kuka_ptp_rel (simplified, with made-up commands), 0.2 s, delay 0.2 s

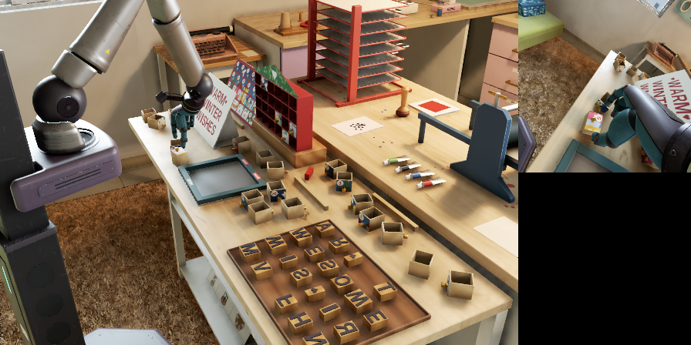R joints 5 46 9 110 -120 -37 56, 447 142 87, -13 4 -99, 26 96 0, 39, tips 15 10 124, 15 84 125, 7 44 74, -10 41 65, -22 40 59. Torso joints 755. Base. Camera -339 -1151 788, 57 66 -49, 75 -66 -3

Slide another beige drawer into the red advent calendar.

PTP_REL {A1 -0.35, A2 3.80, A3 -1.67, A4 -5.59, A5 -2.31, A6 -7.92, A7 6.84}
